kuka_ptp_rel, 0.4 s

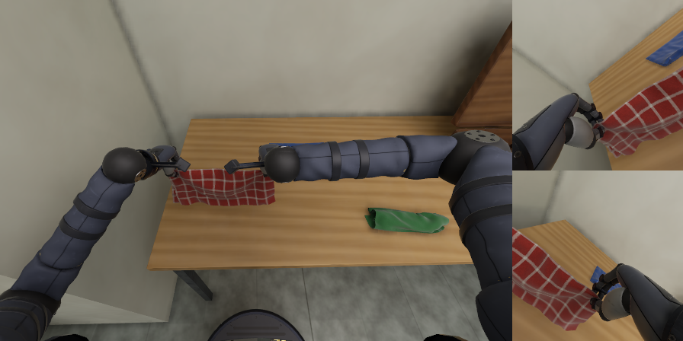R joints 81 27 -98 114 32 -80 91, 526 -28 199, 14 0 -99, 99 8 14, 0, tips 16 40 122, 23 53 124, 6 52 124, -10 43 56, -22 42 51. L joints 19 37 -20 123 21 -84 34, 523 240 198, 14 0 -99, -99 -1 -14, 0, tips 15 -42 123, 23 -54 125, 6 -54 123, -11 -43 56, -22 -42 51. Torso joints 774. Base. Head 0 50. Camera 124 0 681, 64 0 -76, 0 -100 0

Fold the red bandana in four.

R: PTP_REL {A1 -0.02, A2 -0.01, A3 0.00, A4 -0.18, A5 0.04, A6 0.14, A7 -0.09}
L: PTP_REL {A1 0.18, A2 -0.07, A3 -0.07, A4 -0.21, A5 0.04, A6 0.00, A7 -0.07}
SET_base({forward -35.8, left 0.0, turn_left 0.00})
